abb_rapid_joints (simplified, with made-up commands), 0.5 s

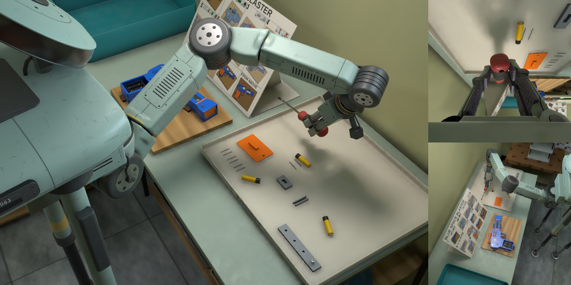R joints -13 116 101 83 80 110 34, 746 -145 112, 7 52 -85, -99 13 0, 32. Torso joints 555. Base. Camera -41 -734 1004, 43 56 -71, 78 -62 -3
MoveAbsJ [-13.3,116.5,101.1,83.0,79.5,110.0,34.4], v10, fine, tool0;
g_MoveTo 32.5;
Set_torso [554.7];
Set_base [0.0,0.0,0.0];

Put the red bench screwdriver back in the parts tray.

MoveAbsJ [-8.7,112.2,108.5,82.8,83.5,106.4,32.2], v150, fine, tool0;
g_MoveTo 0.6;
